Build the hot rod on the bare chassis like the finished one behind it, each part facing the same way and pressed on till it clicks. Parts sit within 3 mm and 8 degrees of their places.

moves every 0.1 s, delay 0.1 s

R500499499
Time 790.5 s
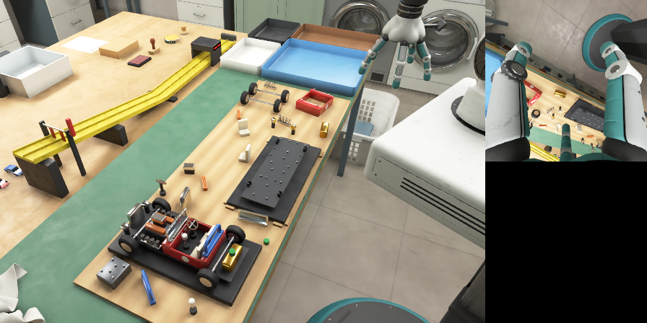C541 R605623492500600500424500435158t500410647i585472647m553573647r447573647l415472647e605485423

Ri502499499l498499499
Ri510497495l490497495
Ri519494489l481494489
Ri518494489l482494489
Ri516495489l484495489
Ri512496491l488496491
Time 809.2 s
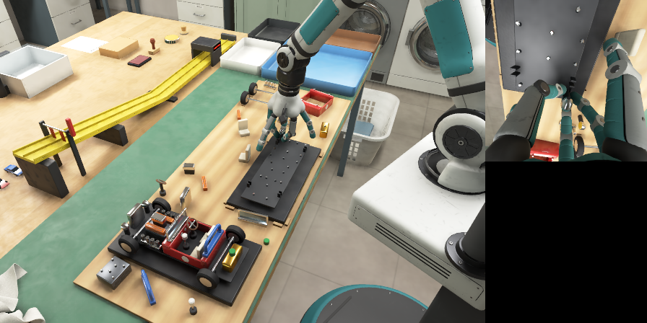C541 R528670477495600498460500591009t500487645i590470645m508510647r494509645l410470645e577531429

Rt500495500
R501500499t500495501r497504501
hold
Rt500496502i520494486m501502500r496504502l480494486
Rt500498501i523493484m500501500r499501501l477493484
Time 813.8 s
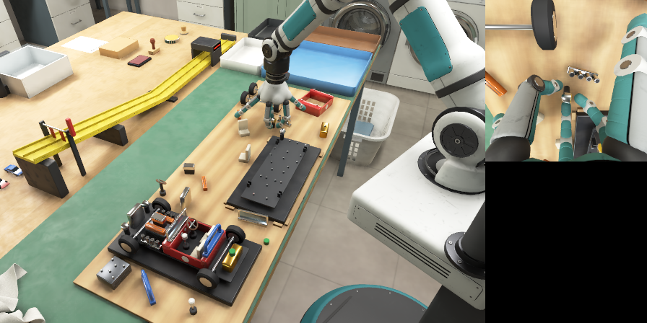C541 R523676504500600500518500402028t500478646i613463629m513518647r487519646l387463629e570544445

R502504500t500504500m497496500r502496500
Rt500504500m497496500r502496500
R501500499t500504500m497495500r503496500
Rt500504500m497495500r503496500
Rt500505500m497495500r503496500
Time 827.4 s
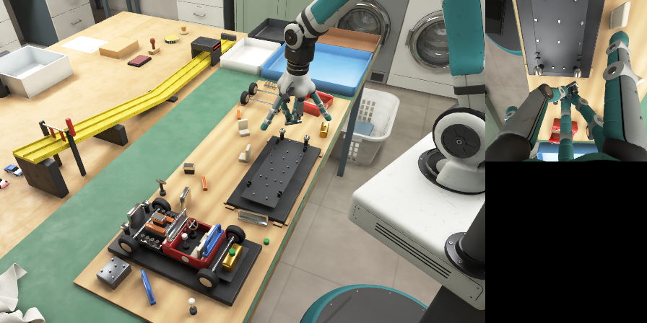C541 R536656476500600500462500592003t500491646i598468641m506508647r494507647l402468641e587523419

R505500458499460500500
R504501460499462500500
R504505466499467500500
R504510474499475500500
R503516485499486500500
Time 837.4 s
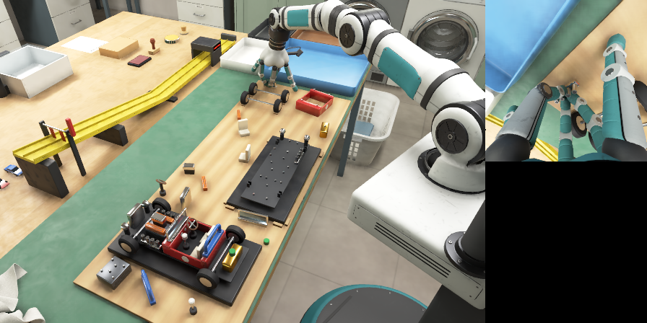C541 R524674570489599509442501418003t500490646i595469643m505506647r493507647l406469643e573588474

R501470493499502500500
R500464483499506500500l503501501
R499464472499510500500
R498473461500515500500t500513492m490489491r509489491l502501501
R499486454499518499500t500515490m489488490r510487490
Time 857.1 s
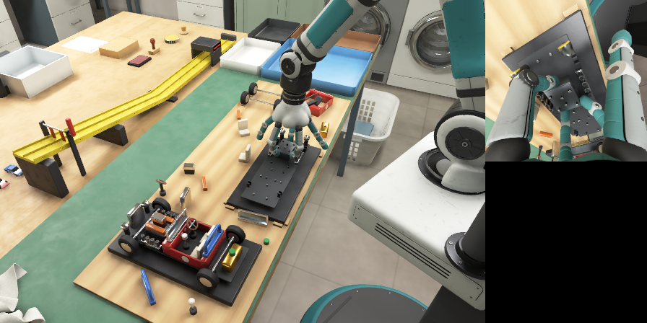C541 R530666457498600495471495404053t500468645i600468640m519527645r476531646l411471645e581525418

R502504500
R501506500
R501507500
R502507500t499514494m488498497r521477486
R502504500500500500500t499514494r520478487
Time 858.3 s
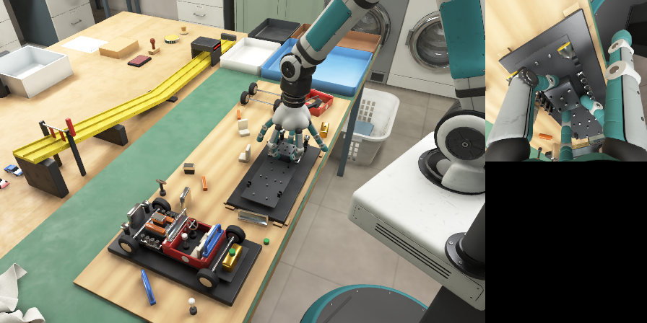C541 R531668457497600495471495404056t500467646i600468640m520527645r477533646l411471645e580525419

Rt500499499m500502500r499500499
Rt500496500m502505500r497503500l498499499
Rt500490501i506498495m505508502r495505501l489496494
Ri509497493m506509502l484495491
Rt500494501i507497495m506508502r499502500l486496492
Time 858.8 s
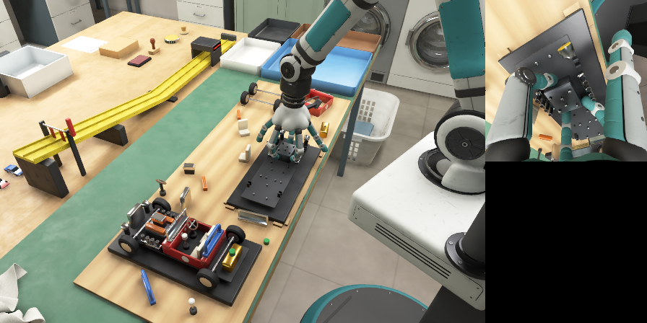C541 R530668457498600495471495404067t500460646i601468639m523532645r473537646l406469642e580526420

Ri510496491m505505502l485495488
R502498499t500503500m501500501r503497500
R502496498t500503500m501498501r502496500
R502493498r502496500
R501490498t500500501m500499500r500499500l499500499
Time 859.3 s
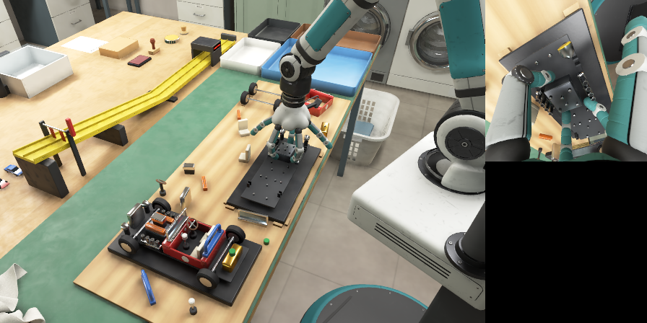C541 R530667457498600495471495404069t500459646i612464630m524534646r474536646l389464630e580525419

R501488499t500505499i498501501m497495499r503496499l500500501
R501487499t500501500i501500500m499499500r501499500l499500500
R504488499t500503499i501500500m499498500r501498500l500500501
R506490498t500498501m501501501r500500501
R506494498
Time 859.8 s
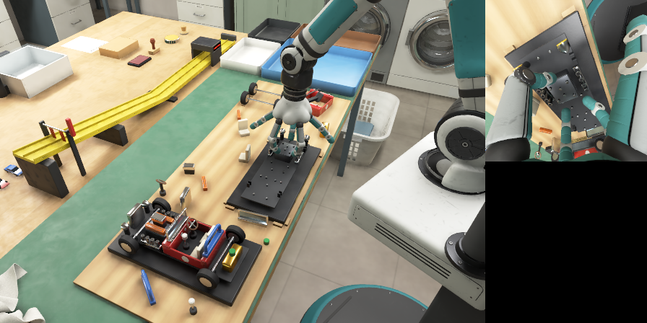C541 R531662456498600495471495404062t500462646i613463629m523531646r476533646l387463629e584523416

R504497499
Rt500499500i501499498
Ri502499498
Ri503499497
hold
Ri502500498
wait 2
R500500500i503499497
hold
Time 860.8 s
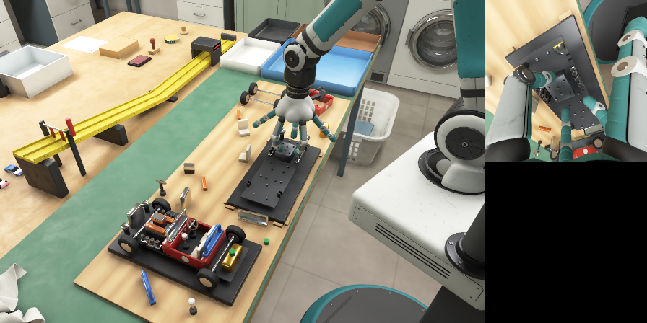C541 R532660456498600495471495404064t500460647i611464631m524532647r476533647l388463630e586522415

R501499500i503499497
Ri502499498
hold
R502499499t500502500i501499499m498498500r502498500
R504499498501502500500t500505500m496495500r503496500
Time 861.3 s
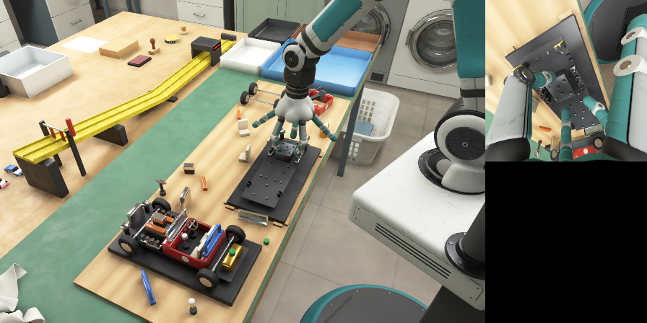C541 R532660456498600495471495404064t500460647i613463629m523532647r476532647l388463630e586522415

R506499497501504499500t500505500r503496500
R508499496501505499500t500505500m496495500r503496500
R510500496502506499500t500505500m496495500r503496500
R510500496502506499500t500505500m496495500r503496500
R509499496502506499500t500505500m496495500r503496500
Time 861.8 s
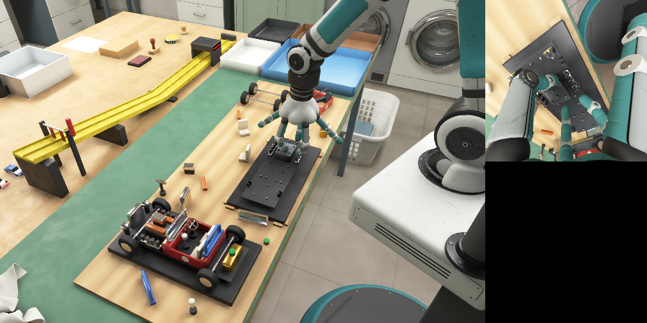C541 R536660454499600498462498407047t500468647i613463629m518524647r481526647l388463630e588521412

R508499496502506499500t500505500m496495500r503495500
R507500496501505499500t500505500m496495500r503495500
R505501498t500505500m496495499r503495500
R502502500t500505500m496494499r504495500
R501502501t500505500m497495500r504495500
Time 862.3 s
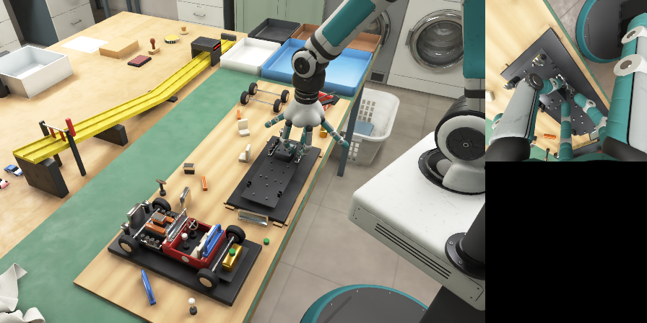C541 R538661453500600500456500410030t500476647i613463629m512517647r485520647l388463630e589521411

R501501501t500505500m497496500r504495500
R501500500t500505500m497496500r504495500
Rt500505500m497495500r504495500
Rt500505500m497495500r504495499
Rt500505500m497495499r504495499
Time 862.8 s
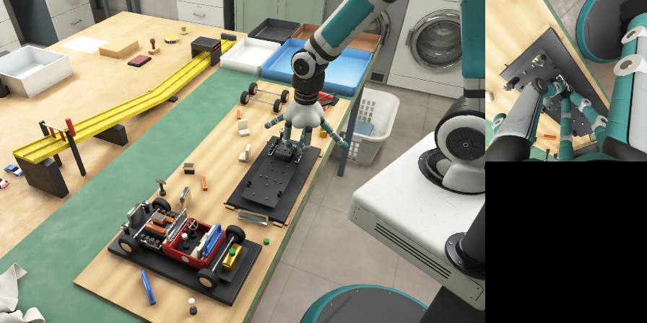C541 R538661453500600500456500410014t500484647i613463629m508511647r491512647l388463630e588521411

Rt500505500m496495499r504495499
R501500500t500505500m496495500r503496500
R502501500t500505500m496495502r503496500
R502502500t500505500m496495502r505495501
R501503500t500505500m496496500r506494501
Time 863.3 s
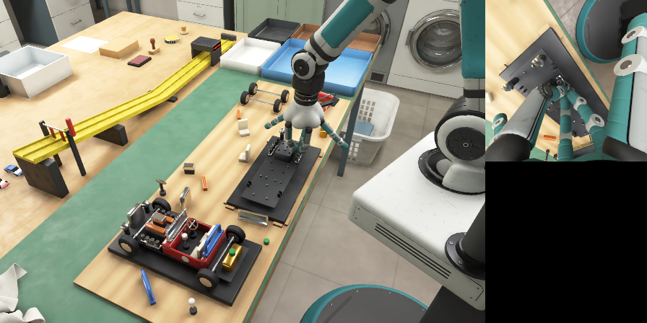C541 R538662453500600500456500410003t500491647i613463629m506506650r493508648l388463630e588521412

R501503500t500502499m495496498r505495499
R501503500t500506497i498501502m492493496r506494495l502501501
R501504500t500509494i495502505m490491494r508491493l505502504
R501504501t500510494i493503506m490491493r509491493l506502505
R502504501i493502506m491492494r509492494l506502505
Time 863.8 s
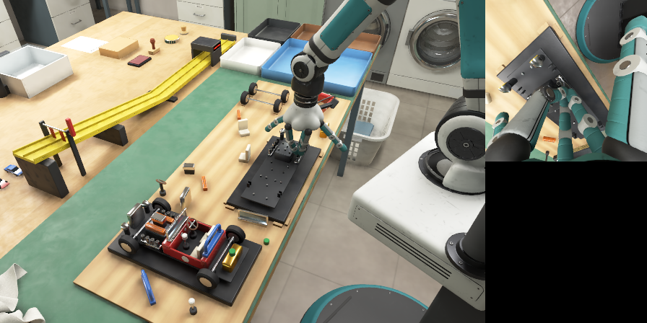C541 R538663452500600500456500410000t500493646i609465633m506503650r494504649l392465633e587521413

R502505501i494502505l506502505
Rt500509495i494502505m490491494l506502505
Ri494502504l506502504
Ri496501503m490492494l506502504
Rl507502504
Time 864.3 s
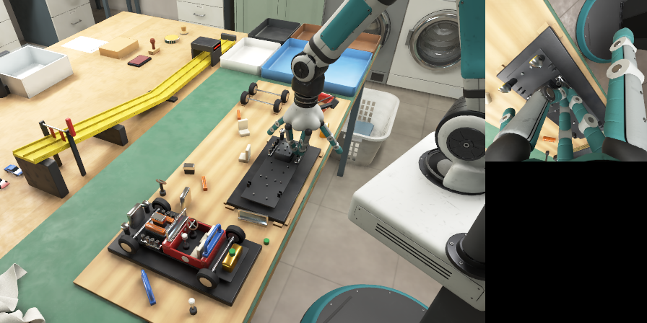C541 R538663452500600500456500410000t500494646i600468640m506503650r494504649l401468640e587521413

R502504501i497501502l507502504
R502501501i499500500l507502504
R502497501l506502503
R502493501i499500500
R499489502i496502502m490491494
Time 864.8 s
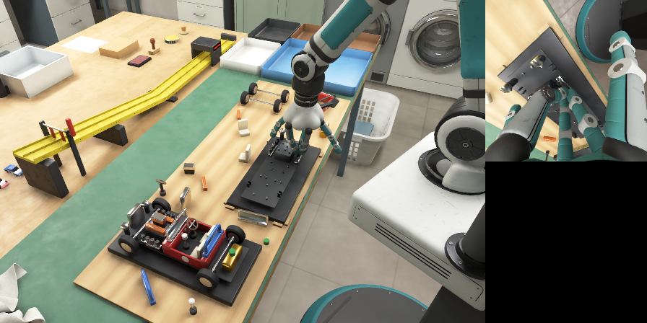C541 R538662453500600500456500410000t500494646i598468640m506503650r494504649l410471645e588521412

R490490506i494502503
R482495511i494502503
R479499514i495502503l501500500
R480500513i496501502
R489501507
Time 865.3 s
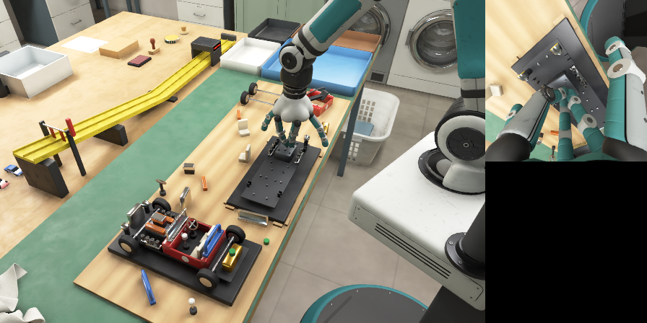C541 R530660458501600500456500410000t500494647i591470644m505503650r494504649l411471645e585522414

R497501502
hold
hold
hold
R502502500
R503504499
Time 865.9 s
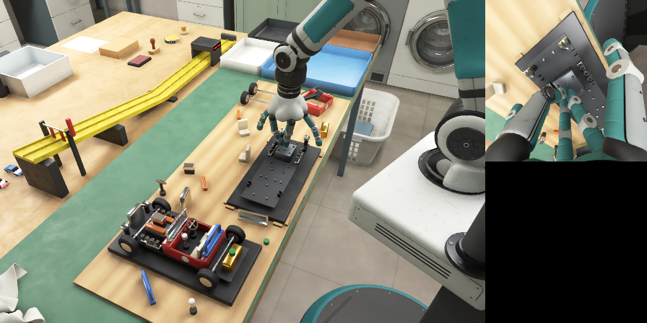C541 R528660459500600500456500410000t500494647i589471645m505503650r494504649l411471645e583523416

R503505499
R502504500
R502503500
R502503500
R502503499
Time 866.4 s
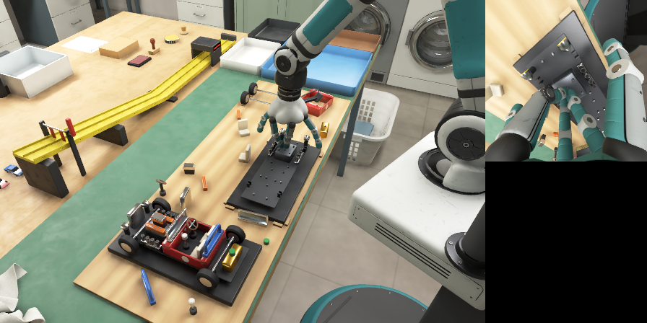C541 R528662459500600500456500410000t500493647i589471645m505502650r493504649l411471645e581524417

hold
hold
R502504499
R502505499
R502505499
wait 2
R502497499t500506495i502500499m493496496r507496495l497499499
R504490501500502500500t500493499i511497494m501507501r497509501l488496494
R510487508501510500500t500482501i513496492m510519500r491518499l486495492
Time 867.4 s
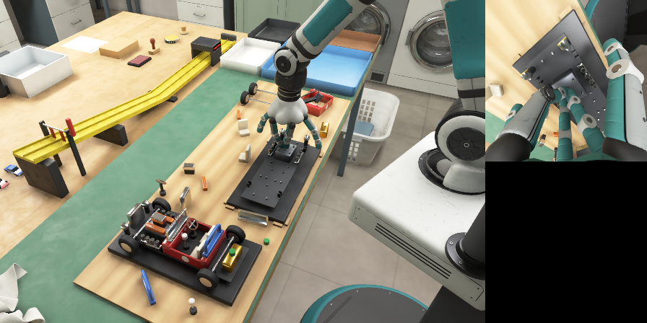C541 R528662459500600500456500410000t500492646i590471645m505502649r493504649l410470644e583524416

R519487518500519500500t500479501i517494489m515525497r489520499l483495489
R528492528500529500500t500480500i515495489m514522496r489518499l488496491
R534496535500537500500r492511498l490497492
R537499537500540500500i505498495r496506499
R538500537500541500500t500498500
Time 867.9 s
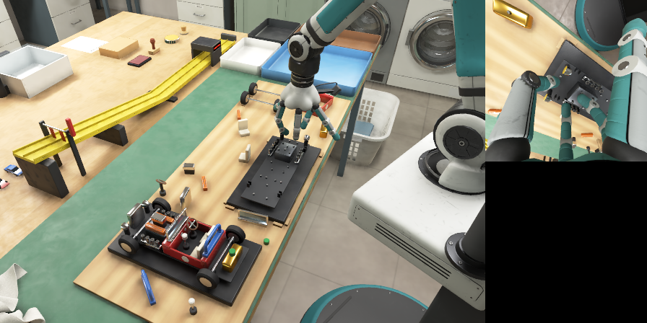C541 R539658470500600500423500436046t500468646i611464631m518525647r482525647l391464633e588523418

R537500537501541499500
R536500536501540499500i503499497
R534500533500537499500
R530502529500533500500
R521510520501523500500
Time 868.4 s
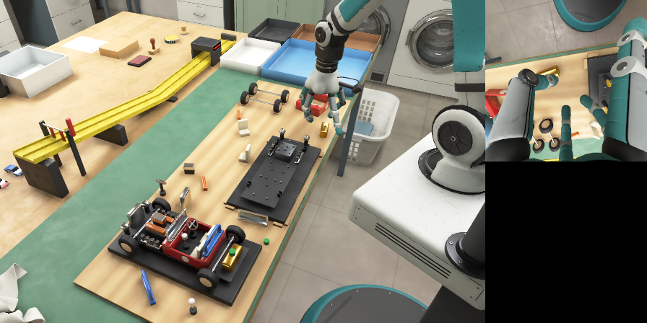C541 R558658490500600499400500506052t500466646i611464631m520527647r480527647l388463630e592524426

R512516511501512499500
R505514504501505499500
R502508501
R501503499
hold
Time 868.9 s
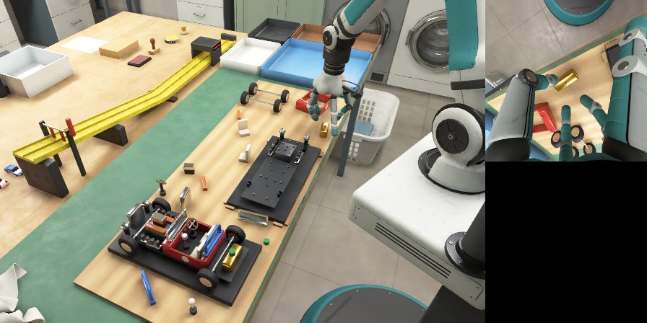C541 R564664496501600500404501529052t500466646i612463630m520527647r480527647l387463629e592527432

hold
hold
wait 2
R501506500t500501500i501500499m499498500r501499500
R501513500500499500500t500505500m497496500r503496500
R501518500m497496500
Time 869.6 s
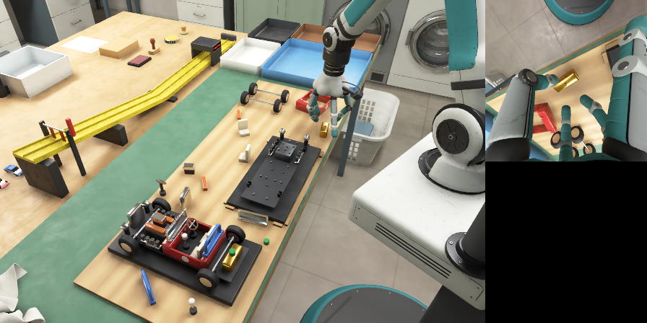C541 R564666496501600500404501529050t500466646i611464631m519527647r480527647l387463629e591528434

R501518500t500505500m497495500r503496500
R501516500t500505500m497495500r503496500
R501512499t500505500m497495500r503496500
R501508499t500505500m496495500r503496500
R501504499t500505500m496495500r503496500
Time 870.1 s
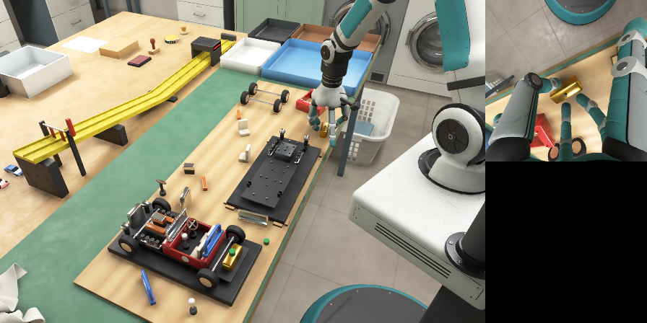C541 R564674496501600500404501528036t500474646i610464631m515520647r484521647l387463629e589531439

Rt500505500m496495500r503496500
Rt500505500m496495499r503496500
Rt500499500m499499499r503496500
Rt500499500r503495500
R501500500t500509496i501500499m495492496r504494497l501500501
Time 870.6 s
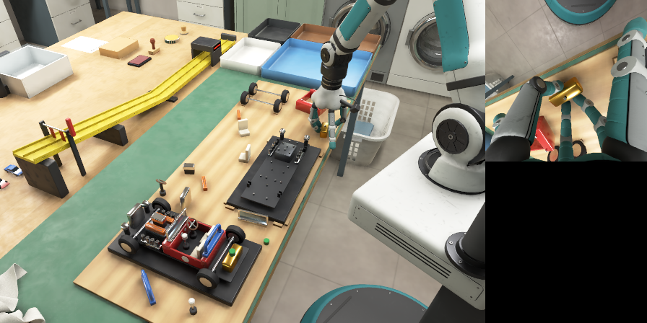C541 R564676496501600500404501528025t500479647i610464631m512516648r488517647l387463629e589532440

Rt500518490i499501501m491487492r507490492l504501503
Rt500524486i496501504m488483489r510486489l507502506
Ri494502505l506502505
R500496499t500521488i494502505l506502505
R500489499i495502504m491483490r508485491l506502505
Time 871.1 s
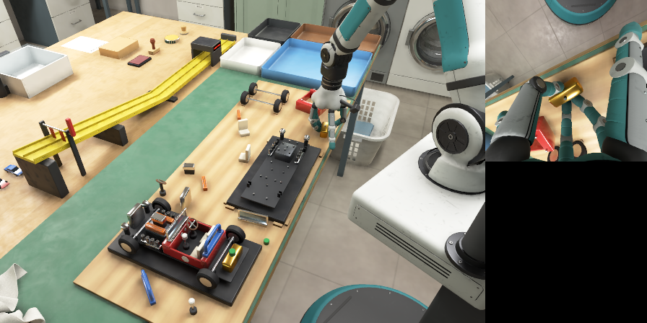C541 R564676496501600500404501528020t500481646i606466635m509515646r490515646l393465634e589532440

R500480498500499500500i496501503m491483489l506502504
R499472497l506502504
R495467491500496500500
R488463481500491500500m492482489l505502503
R479468469499485500500
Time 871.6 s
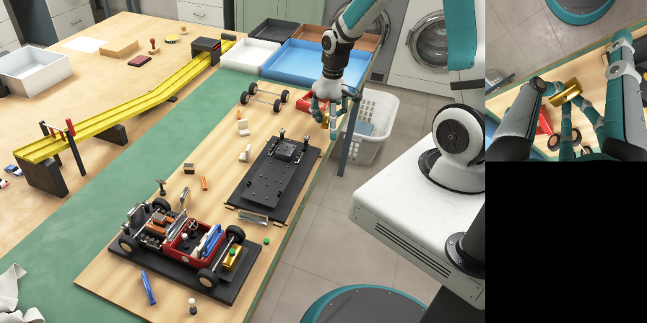C541 R562663493501600500403501524020t500481646i600467640m509515646r490515646l402468641e593525428

R471480458499479500500r507485490l504502502
R466491452500476501500i499500500m492482489l504501502
R466497449500475501500
R467500448499474500500m493482489r506485491l504501502
R466500448499474500500i496502502
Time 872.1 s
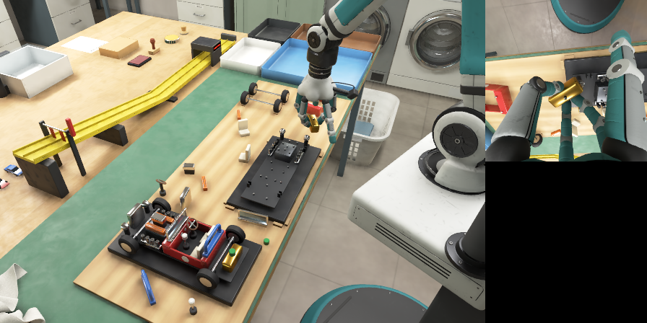C541 R545655469501600501402501483020t500480646i599468640m509514646r490514645l407470644e592520413

R465500448499475501500i494502503
R466499448499475501500
R466499448499474501500i494502503l501501500
R465499448499474501500
R464499449499475501500
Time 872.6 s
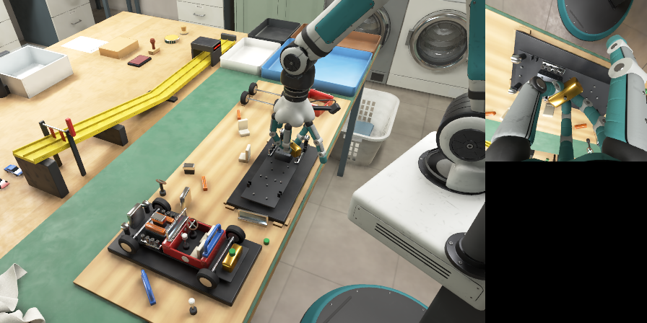C541 R527655441501600501421501439020t500480646i592470644m509514646r490514645l411471645e588520405

R465500450499475501500i498501501m494481489r505485492
R468503455499477501500
R474508462499481501500
R483513474499487501500
R493519489
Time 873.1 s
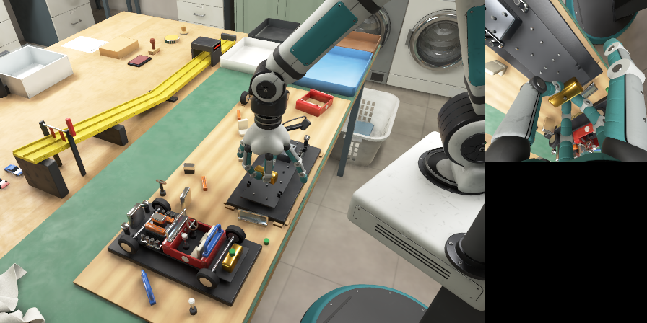C541 R510657417500600501452501413020t500480646i590471645m509514646r490514646l411471645e579522401

R499519498499499500500
R501513501499500500500
R501506500m495480489r504485492
hold
R501499500
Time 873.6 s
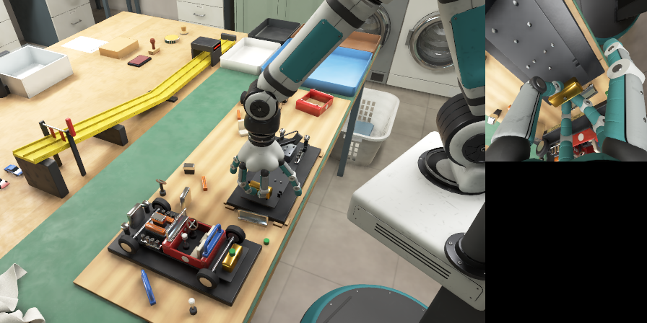C541 R509664415500600500454500411020t500480646i590471645m509514646r490514646l411471645e574524402

hold
hold
Rt500522487r503485493
hold
hold
R501501500500501500500
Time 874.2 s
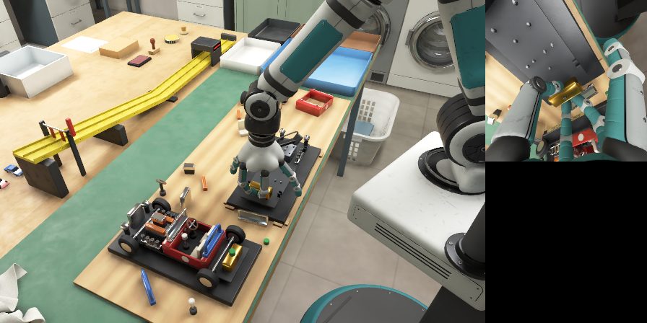C541 R509664415500600500454500411020t500480647i590471645m510513646r490514646l411471645e574524402

R501504501
R500506501m496480489r502485492
R501506500
R502506500
R502508500
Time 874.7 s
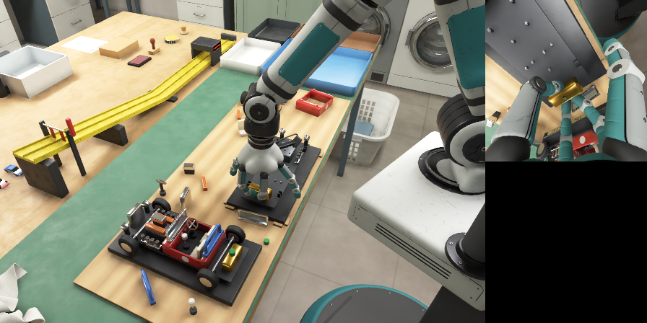C541 R509666415500600500453500412019t500480647i590471645m510513646r490514645l411471645e572525402

R502508500r501485493
R502509500t500522487m489485490r509487491
hold
hold
R502503500
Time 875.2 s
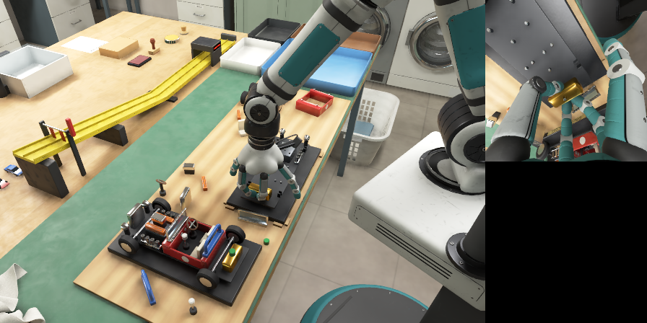C541 R509667416500600500453500412019t500480646i590471645m508514645r491514645l411471645e572525402

R502498500
R502495500
R502494500
R502495500
hold
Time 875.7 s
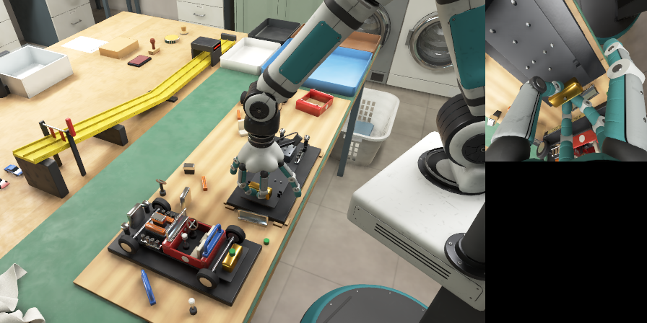C541 R509665415500600500453500412019t500480646i590471645m508514646r491514645l411471645e574525402

hold
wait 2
R501501500500499498500
R501504499500498497500
R500506499
R501506500500500499500
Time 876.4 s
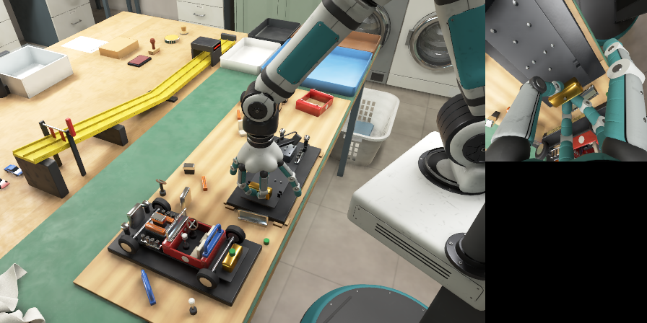C541 R509666415503600500455501411019t500480646i590471645m508514646r491514645l411471645e571526402

R502505500
R501507500
R501504500
R501504500
hold
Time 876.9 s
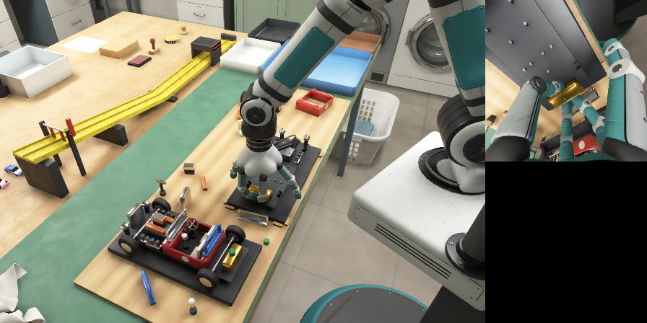C541 R509668415503600500454502411019t500480646i590471645m508514646r492515645l411471645e570526403

hold
R501502500t500511495m495491495r504493496
R501501500t500501500m500499500r500499500
R501501500t500499500m500501500r500501500
R501501500m500501500r500501500
Rt500500499m500500499r499501499
Rt500500499m501501500r499501500
R501498500
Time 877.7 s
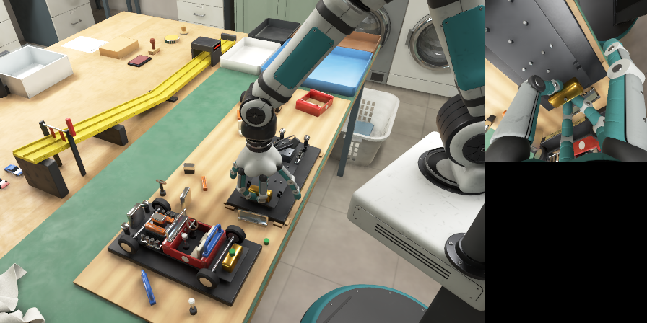C541 R509668415504600500454502411024t500478646i590471645m509516646r491517645l411471645e570526403

R501492500t500496500i502499499m504504500r497503501l498499499
R501484501t500491500i512496493m507508500r494506501l489496494
R502474505500501500500t500488500i516495491m509510500r491509501l484495491
R502469513500504500500t500488501i515495490m509510501r491510501l487495492
R502477533501510500500t500489501i512496491m508510501r491511501l488496491
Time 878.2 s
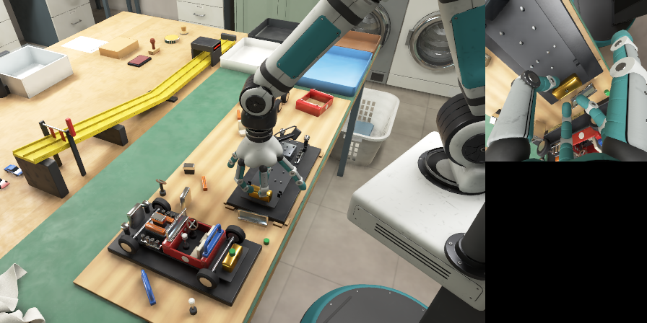C541 R509658418503600500452502412048t500466646i605466636m518525646r483525646l397467638e577523402

R502490553501516500500t500490500i505498496m508510500r492510500l491497492
R503498562500519500500t500489500i507498493m508510500r492510500l493498494
R503499564501520501500t500489500i504499496m507510500r492510500l496499496
R503499564501520501500t500489500i503499497m507510500r493510500
R503499563501520501500t500489500m507509500r493510500
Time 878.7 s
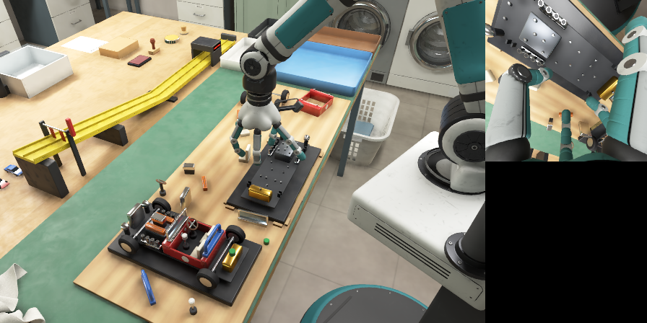C541 R509656450502600499426501433083t500449647i612464630m529540647r471540647l388464630e575526413

R504500563501520500500t500489500m507509500r493510500
R504499563502519500500t500489500m507510500r493510500l500500501
R504499563502519500500t500489500m507510500r493510500
R504499563501520501500t500489500m507510500r493509500l500499500
R504500563501520501500t500489500m507509500r493509500
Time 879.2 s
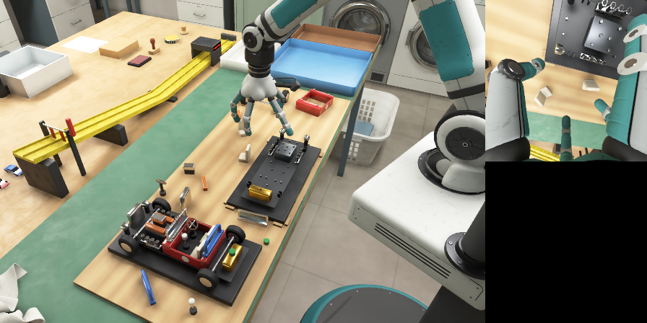C541 R510656480502600499408502461115t500433647i613463629m538553647r462553647l387464629e572531426

R504499563501519501500t500488500m507509500r493509500
R504499563501519500500t500489500m507509500r493509500l497500497
R504499562501519500500t500490500m507509500r493509500
R504500558501518501500t500488499m507509499r493509499l497500498
R504501551501516501500t500493499m505507499r495507499
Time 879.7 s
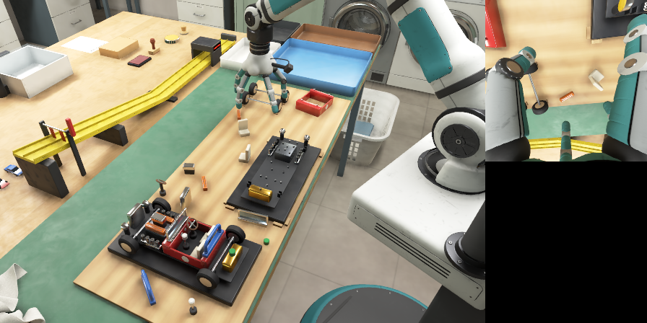C541 R512656518501600499400501500155t500414647i613463629m550569647r450569647l389464631e568547447

R504506538501512501500t500496500m503504500l497499497
R502511524501508500500r499502500l499499499
R501511511501504500500
R501507502
R501503499
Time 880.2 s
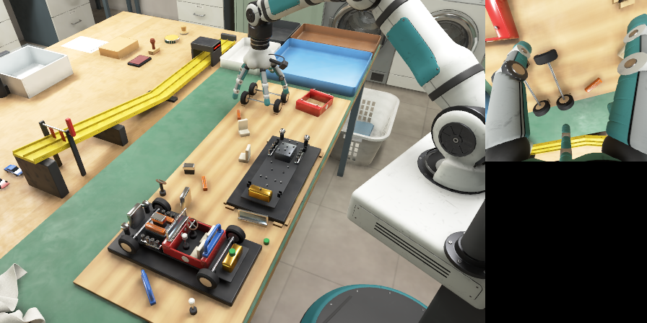C541 R512661530501600499401501514158t500409647i613463629m553573647r447573646l387463629e566556454

hold
hold
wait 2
R500505499
R500512498
R500517498
